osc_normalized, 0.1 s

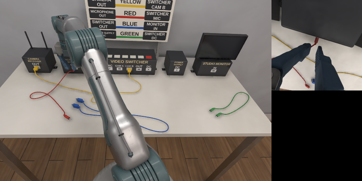R 499 541 79, 1 0 -100, 35 -94 0, 19. Base. Camera -135 -13 637, 71 19 -68, 31 -95 5

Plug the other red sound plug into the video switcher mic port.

[-0.015, -0.005, 0.000, 0.004, -0.009, -0.014, 0.57, 0.000, 0.000, 0.000]
